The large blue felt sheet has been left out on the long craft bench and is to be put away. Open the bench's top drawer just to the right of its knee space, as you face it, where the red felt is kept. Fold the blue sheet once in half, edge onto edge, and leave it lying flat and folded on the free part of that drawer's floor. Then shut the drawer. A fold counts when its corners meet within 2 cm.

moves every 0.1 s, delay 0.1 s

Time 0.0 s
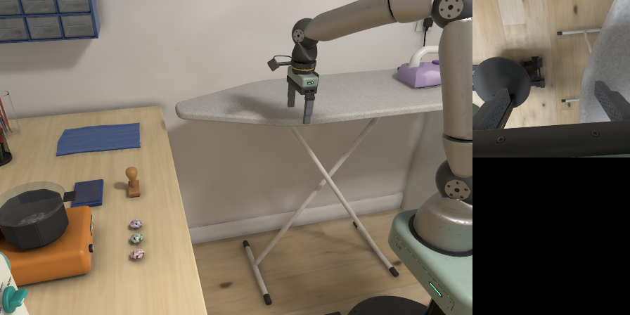C532 R549624503500600500475500597110e611537444

hold
R500498500
R500493500e500493500
R500487500e500486500
R500481500e500481500
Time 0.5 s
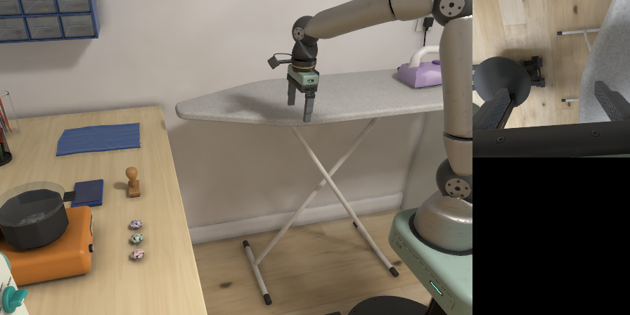C532 R549621503500600500475500597110e611534444

R500476500e501480499
R500476500e501480499
R500479500e500480500
R500479500e500480500
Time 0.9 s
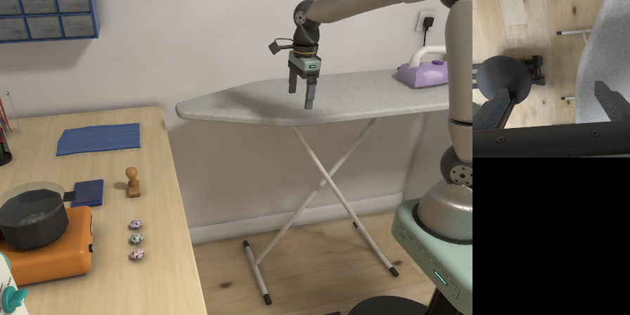C532 R549610503500600500475500597110e611525443

R500481500e500480500
R500482500e500480500
R500481500e500480500
R500481500e500480500
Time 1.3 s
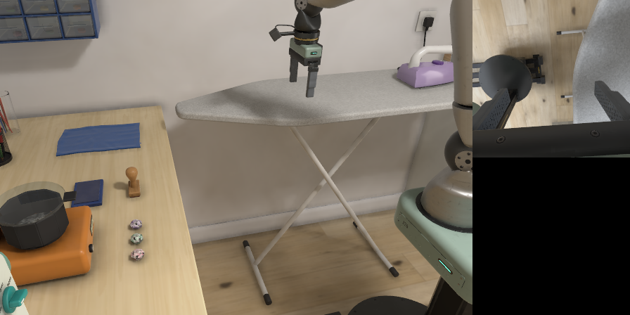C532 R549602503500600500475500597110e611516444

R500480500e500480500
R500480500e500480500
R500480500e500480500
R500481500e500480500
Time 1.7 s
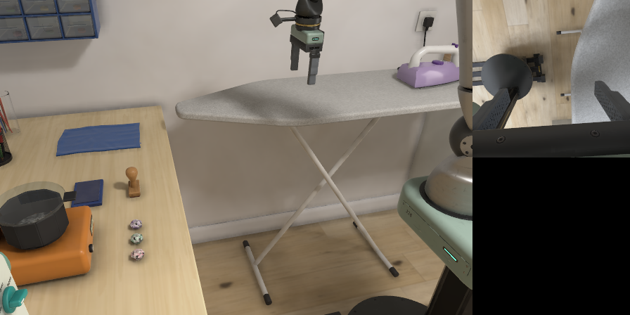C532 R549594503500600500475500597110e611509444

R500484500e499480501
R500489500e499483501
hold
hold
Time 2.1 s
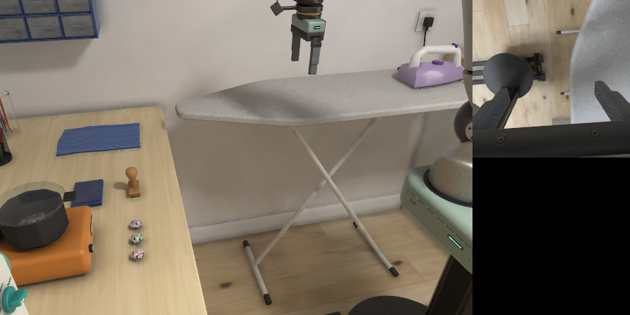C532 R549588503500600500475500597110e611500444

hold
hold
hold
R495512482500502502496
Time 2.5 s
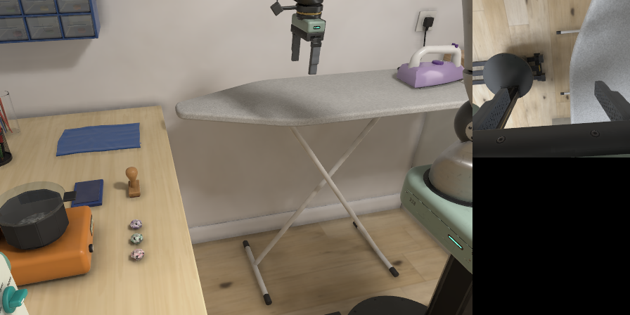C532 R549588503500600500475500597110e611501444

R490525465500504503492
R488530458500505504500
R488530459499505504497
R488530459499505504500
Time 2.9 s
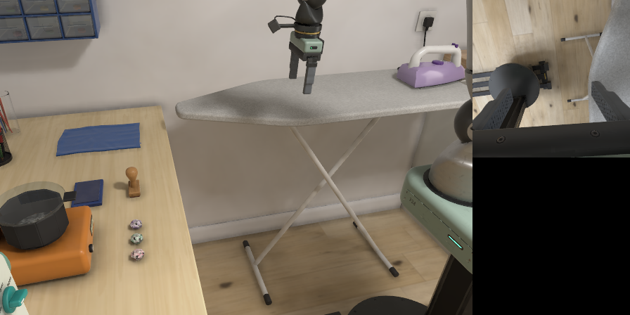C532 R544600486494600500482499598099e612500439

R488530459500505504496
R489530459500505504500
R488529458499504504496
R488529459499504504500
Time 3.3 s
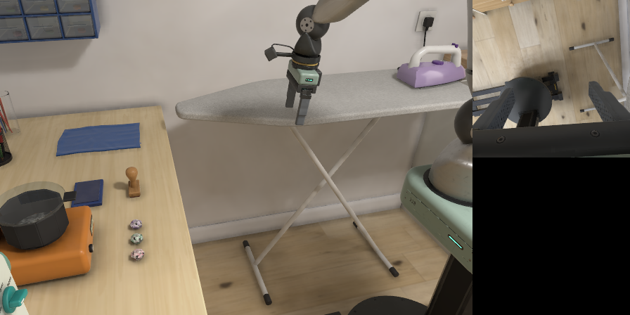C532 R539614468489599500489499599091e609500437

R489530459499505504496
R489530459499505505500
R488530460500505505496
R487530460500505504500
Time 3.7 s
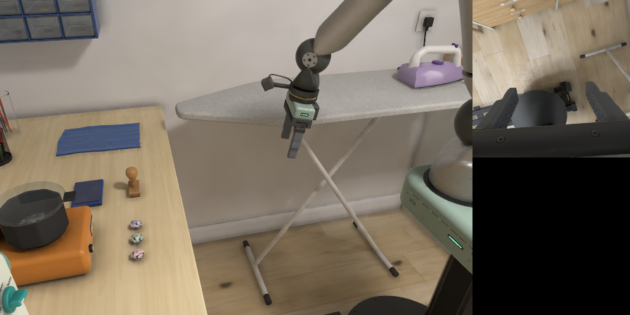C532 R534627450482598501497499600083e602502435

R486531460499504504497
R484532464499504505500
R482532469499503506500
R480528475499500511500
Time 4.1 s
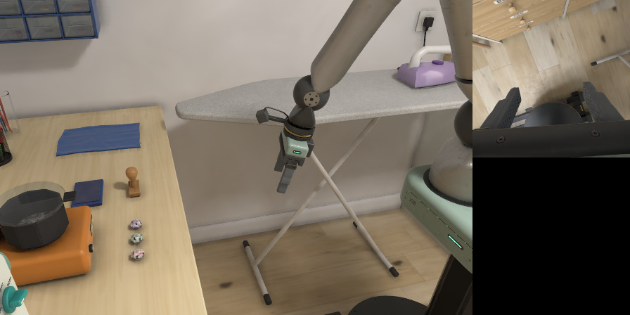C532 R528640435476597501503500600080e592505431

R480524481499497516500
R480523485498495517500
R478523487498495517500
R477523488498495518500
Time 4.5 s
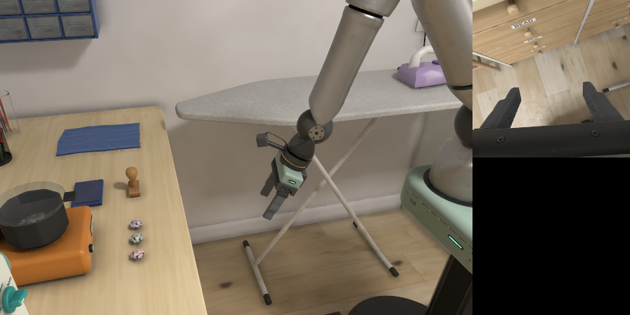C532 R517652426453588496497503600080e575515433

R477523488498494518500
R477523490498494518500
R476523490498495518500
R476524490499495518500e464545505
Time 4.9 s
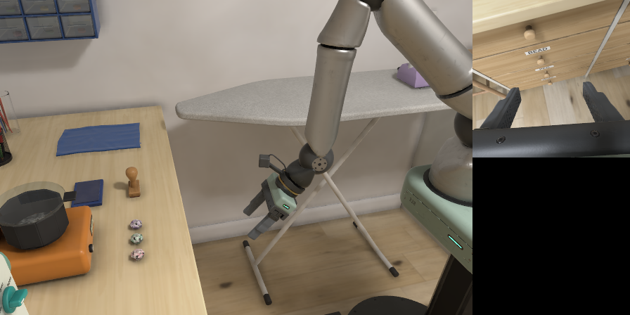C532 R507663421432572489488504599080e560531438

R476524491499495518500
R477523490499495518500
R477523490498495518500
R477522490498495518500
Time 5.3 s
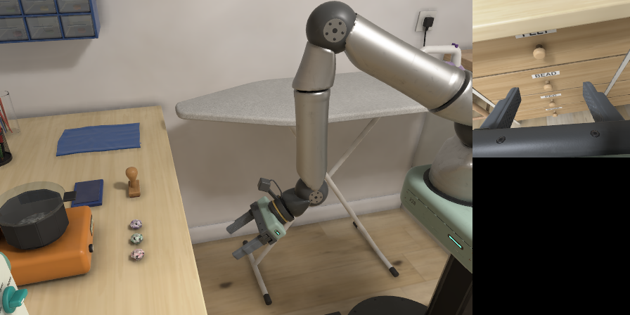C532 R497673416416552482480502598080e546553439

R479521492499495517500
R488513495500497510500
R496504499500499504500
hold
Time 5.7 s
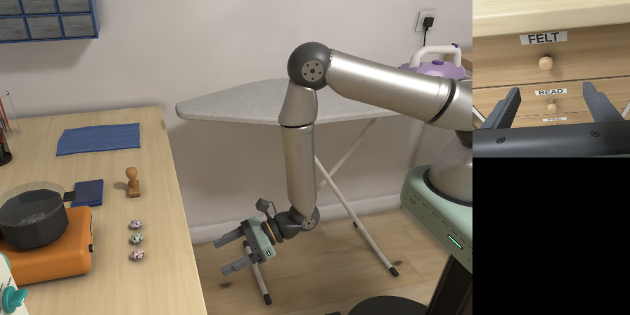C532 R491679413410537477475500597080e541568440

hold
hold
hold
R482507494500500501486
R465514488500500502472
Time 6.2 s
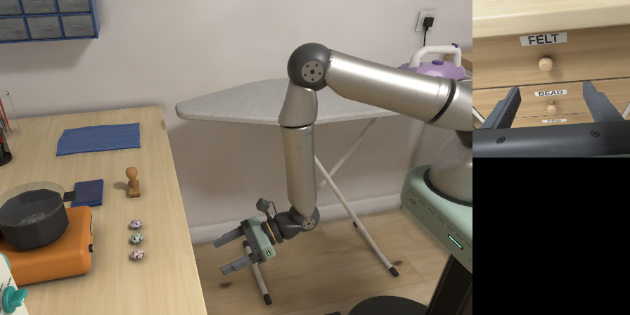C532 R488680413410537477475500597067e541569439

R459516485
R461514486499500501496
R468511489499500501500
R476508493500500501497
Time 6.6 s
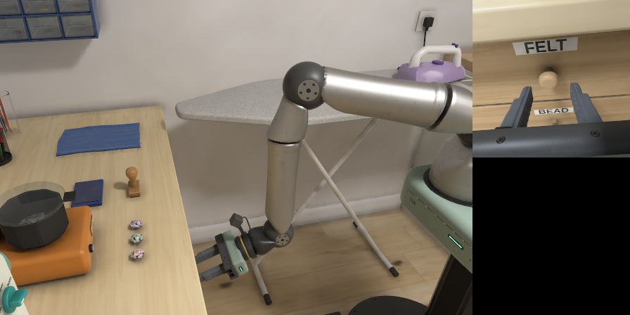C532 R472687407409534477475500597048e539578435

R481505494
R484505495
R490503498
hold
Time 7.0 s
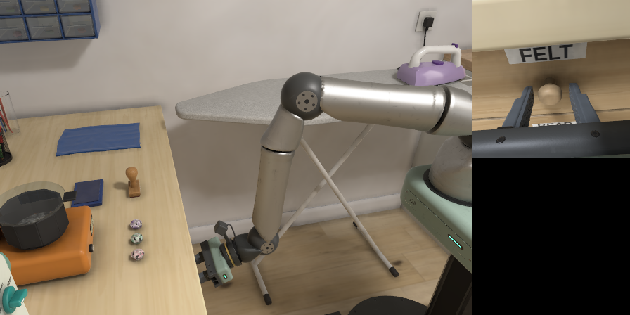C532 R465688405409534477475500597045e538581433

R500500500
R500500500500500500460
R500500500500500500460
R500500500500500500465
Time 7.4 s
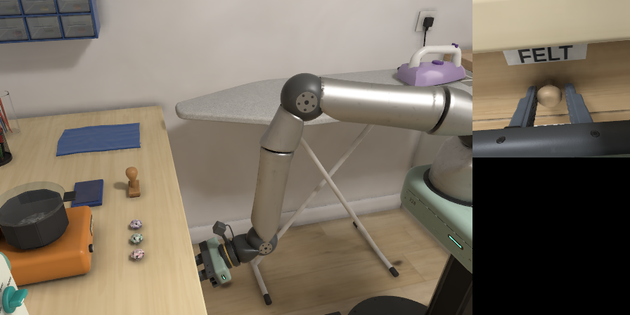C532 R465688404409534476475500597031e538581432

R500500502
R502500502
R512500505501500498500
R525501508501500496500
R538501511502501493500
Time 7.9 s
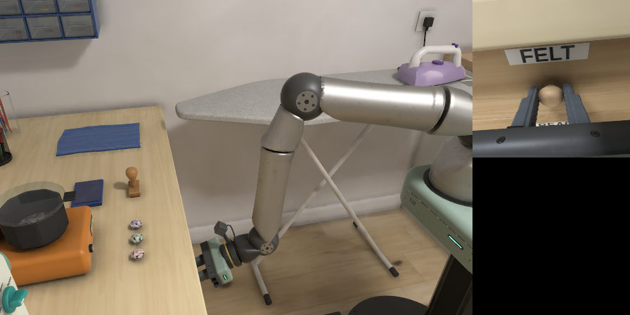C532 R468688405410536476475500597031e538579433

R546501514503501489500
R551502515503500487500
R551502515503500486500
R552502515504501485500e507474505
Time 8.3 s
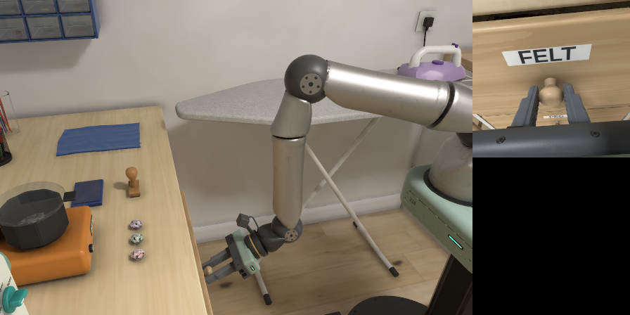C532 R486689409415548478475500597031e540571435

R552503515505501484500e508475505
R552503515504500484500e508477504
R552503515504500484500e508478503
R553503516504501484500e507480501
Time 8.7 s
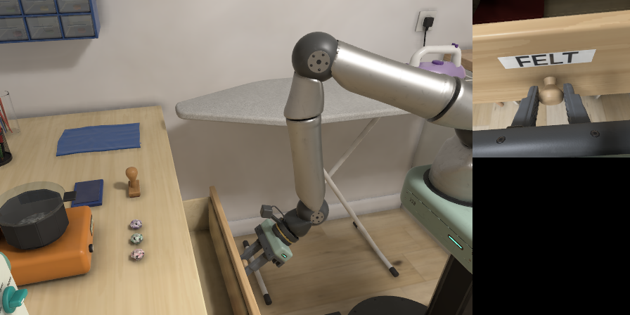C532 R511689416430569482475500597031e544558437

R553503516505501483500e507482499
R553503516505501483500e507484499
R552502515504500484500e506487499
R543502513503500487500e504491499
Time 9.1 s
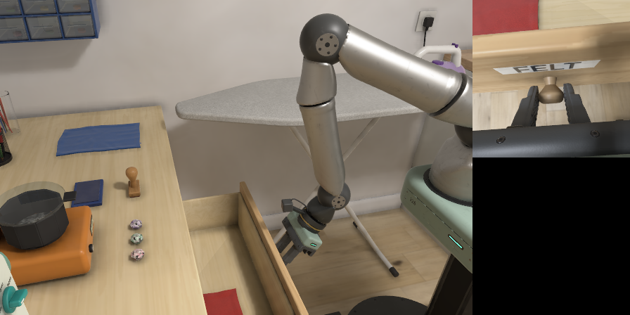C532 R534690422449585487475500597031e547551437

R531502510503501491519e502495500
R517501507502501495500e501498500
Re500500499
hold
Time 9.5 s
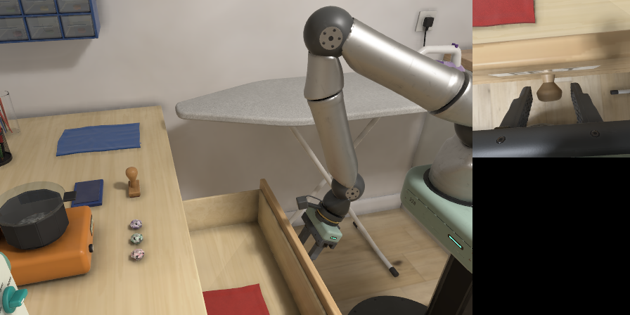C532 R545690425459590489475500597050e548549437

R500497500501500499520
R500482501502500495500
R501466502502500490520
R501459502503500487500
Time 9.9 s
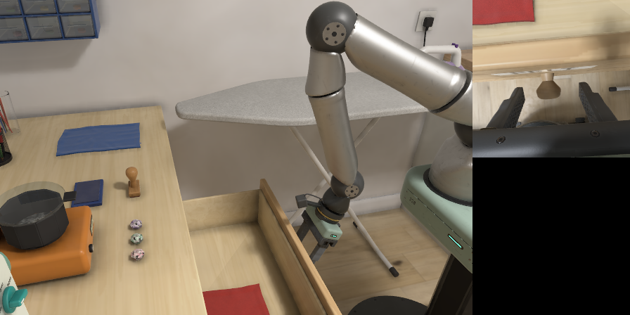C532 R545685426464593491475500597084e554538435

R500458502503500487519
R500457501503500487500
R500460502503500488500
R500475501502500492500
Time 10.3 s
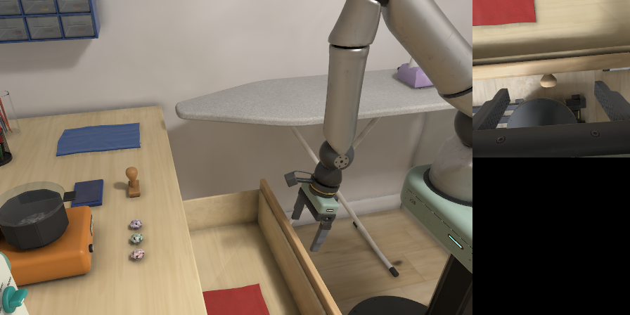C532 R545666426482598496475500597110e572518431

hold
hold
hold
B500499500
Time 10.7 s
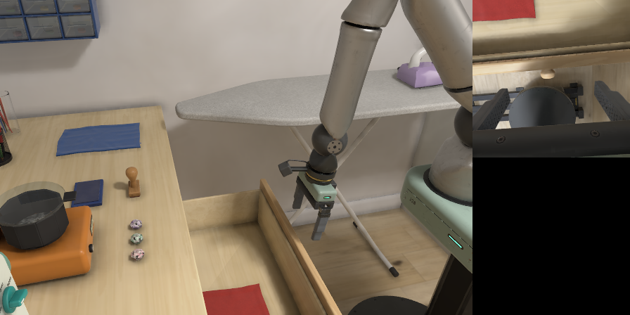C532 R546662427487599497475500597110e574516431

B500490500
B500475500
B500461499
R500500501 B500453499
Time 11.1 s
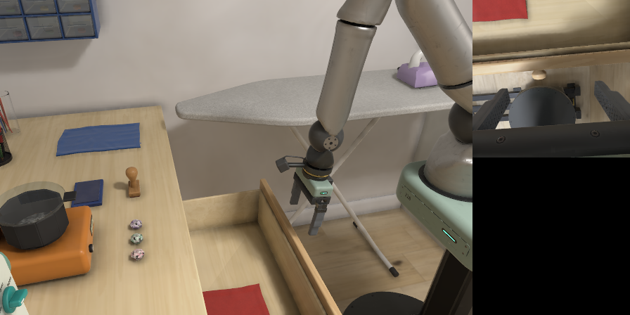C532 R543662436487599497476500597110e572516440

B500455500
B500469500
hold
hold
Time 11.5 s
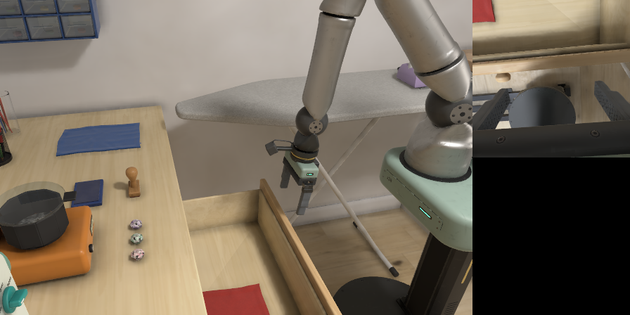C532 R540662450487599496476500597110e568516454

hold
hold
hold
hold
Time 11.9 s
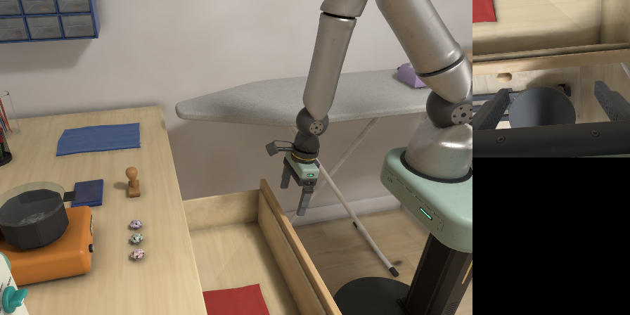C532 R540662449487599497476500597110e568516453

hold
R485488513500504501500
R469477526500508502500
R464473532500509503500
R464473531499509503500
